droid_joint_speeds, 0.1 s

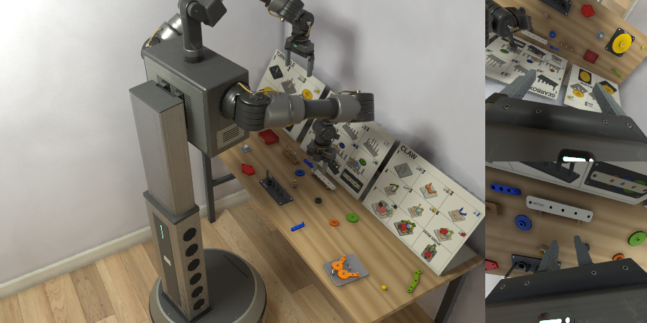R joints 81 27 -122 98 -55 -12 -35, 466 -229 100, -1 0 -100, 24 -97 0, 31. L joints 132 -10 -133 83 -43 46 -172, 538 -13 460, 0 0 -100, 0 100 0, 110. Torso joints 865. Base. Camera -776 -1215 1449, 49 59 -64, 75 -66 -2

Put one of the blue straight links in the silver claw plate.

[0.03, -0.66, -0.13, -0.75, 0.08, 0.46, -1.77, 0.74, -0.03, 0.00, 0.00, 0.02, 0.01, -0.05, 0.01, 0.00, 0.021, 0.000, 0.000, 0.00]
